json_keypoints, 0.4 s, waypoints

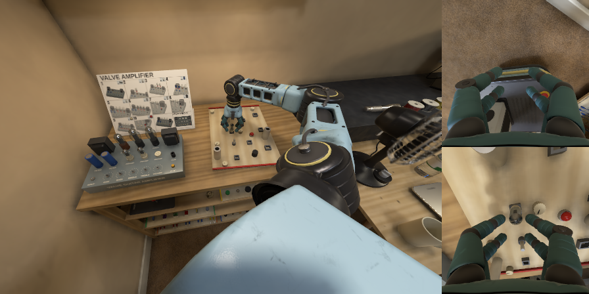R 444 -506 886, 0 0 -100, -79 -62 0, 31, tips 18 -23 131, 19 24 131, -19 24 131, -19 -23 131. L 51 316 418, -10 0 -99, 98 -17 -10, 40, tips 19 28 131, 19 -28 131, -19 -28 131, -19 27 131. Base. Head -47 50. Camera 104 -58 1398, 44 -47 -77, -73 -68 0
{"right": {"points": [444.4, -505.6, 1006.0, 464.2, -490.0, 886.0, 424.3, -521.3, 886.0], "thumb": [18.1, -23.3, 131.5], "index": [18.6, 23.7, 131.0], "middle": [-18.6, 23.9, 130.6], "ring": [-18.6, -23.2, 130.8]}, "left": {"points": [63.0, 315.6, 537.5, 80.3, 310.5, 415.1, 21.4, 320.9, 421.1], "thumb": [18.6, 28.0, 131.3], "index": [18.6, -28.3, 131.3], "middle": [-18.6, -27.6, 131.4], "ring": [-18.6, 27.5, 131.4]}, "base": [0.0, 0.0, 0.000], "head": [-0.822, 0.874]}

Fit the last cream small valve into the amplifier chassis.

{"right": {"points": [444.5, -505.3, 1005.2, 457.3, -495.5, 885.2, 431.7, -515.5, 885.2], "thumb": [18.1, -12.3, 130.5], "index": [18.6, 11.6, 131.0], "middle": [-18.6, 12.9, 130.6], "ring": [-18.6, -12.2, 130.8]}, "left": {"points": [62.9, 315.9, 537.2, 80.2, 310.8, 414.8, 21.4, 321.1, 420.8], "thumb": [18.6, 28.2, 131.3], "index": [18.6, -27.9, 131.6], "middle": [-18.6, -28.1, 131.6], "ring": [-18.6, 28.0, 131.7]}}
